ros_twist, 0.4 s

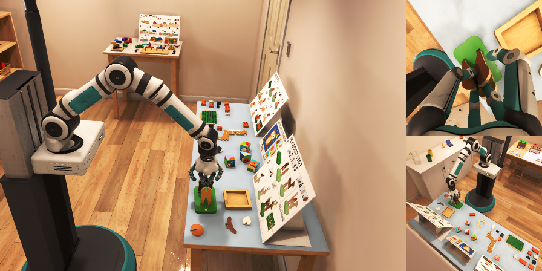R 656 -5 104, 2 18 -98, 9 -98 -18, 6, tips 0 -7 146, 49 -16 147, 6 11 152, -7 11 153, -49 -16 147. Base. Camera 623 -1164 1048, 1 85 -52, 100 2 5

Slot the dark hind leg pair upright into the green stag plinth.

twist: {linear: {x: 0.001, y: 0.009, z: -0.016}, angular: {x: 0.00, y: 0.00, z: 0.00}}
gripper: {position: 0.000}
thumb: {thumb_x: 0.000, thumb_y: 0.000, thumb_z: 0.000}
index: {index_x: 0.000, index_y: 0.000, index_z: 0.000}
middle: {middle_x: 0.000, middle_y: 0.000, middle_z: 0.000}
ring: {ring_x: 0.000, ring_y: 0.000, ring_z: 0.000}
little: {little_x: 0.000, little_y: 0.000, little_z: 0.000}
cmd_vel: {linear: {x: 0.000, y: 0.000}, angular: {z: 0.000}}
